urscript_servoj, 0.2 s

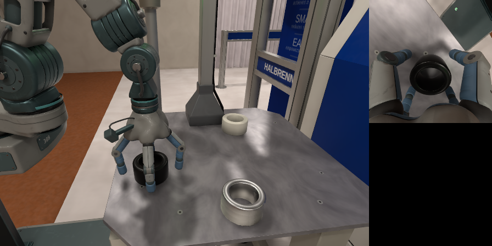R joints 26 -18 11 143 0 26 -98, 448 -106 29, 0 0 -100, 0 100 0, 121, tips 0 -70 158, 70 0 158, 0 70 158, -70 0 158. Torso joints 530. Camera 477 -564 380, 11 88 -45, 99 -13 -1
servoj([0.4517, -0.3124, 0.1866, 2.5029, -0.0002, 0.4528, -1.7102])
rq_move(63)
set_thumb([0.000, -0.070, 0.158])
set_index([0.070, 0.000, 0.158])
set_middle([0.000, 0.070, 0.158])
set_ring([-0.070, 0.000, 0.158])
set_torso([0.530])

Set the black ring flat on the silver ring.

servoj([0.4517, -0.3126, 0.1874, 2.5039, 0.0000, 0.4503, -1.7099])
rq_move(94)
set_thumb([0.000, -0.060, 0.158])
set_index([0.058, 0.000, 0.158])
set_middle([0.000, 0.058, 0.158])
set_ring([-0.058, 0.000, 0.158])
